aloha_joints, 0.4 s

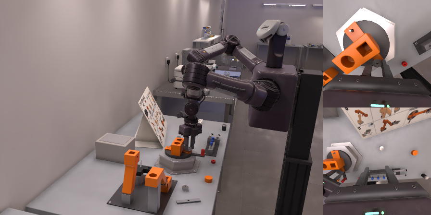R joints 125 23 -118 99 -72 29 -23, 486 -98 1043, 0 0 -100, 10 -99 0, 46. L joints 110 32 -123 119 -63 5 -44, 396 124 903, 0 0 -100, -59 -80 0, 26. Torso joints 731. Base. Camera 43 1473 1525, 34 -90 -29, -93 -36 4
[1.928, 0.565, -2.143, 2.072, -1.102, 0.084, -0.766, 0.23, 2.185, 0.408, -2.067, 1.735, -1.250, 0.508, -0.402, 0.42, 0.731, 0.000, 0.000, 0.000]

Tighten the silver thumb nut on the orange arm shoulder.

[1.934, 0.565, -2.150, 2.074, -1.096, 0.087, -0.855, 0.37, 2.185, 0.408, -2.067, 1.736, -1.250, 0.508, -0.402, 0.42, 0.731, 0.000, 0.000, 0.000]
